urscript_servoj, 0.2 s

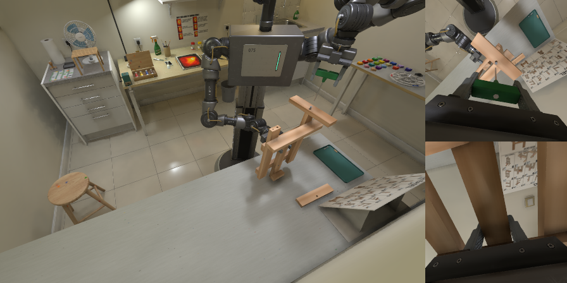R joints 27 7 -89 100 53 -23 13, 481 116 251, 83 56 2, -56 83 0, 48. L joints 141 31 -100 114 -83 44 146, 421 193 590, 5 -6 -100, 46 89 -3, 75. Torso joints 885. Base. Camera 1135 -186 975, -69 -6 -73, -7 100 -2
servoj([0.4670, 0.1300, -1.5537, 1.7513, 0.9293, -0.3968, 0.2312]) # right
rq_move(145) # right
servoj([2.4605, 0.5345, -1.7476, 1.9878, -1.4548, 0.7706, 2.5537]) # left
rq_move(81) # left
set_torso([0.885])
set_base([0.000, 0.000, 0.0000])

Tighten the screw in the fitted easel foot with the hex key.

servoj([0.4666, 0.1316, -1.5540, 1.7515, 0.9240, -0.4121, 0.2311]) # right
rq_move(167) # right
servoj([2.4882, 0.4570, -1.8462, 1.9689, -1.4139, 0.8111, 2.6211]) # left
rq_move(104) # left
set_torso([0.884])
set_base([0.000, 0.000, 0.0001])
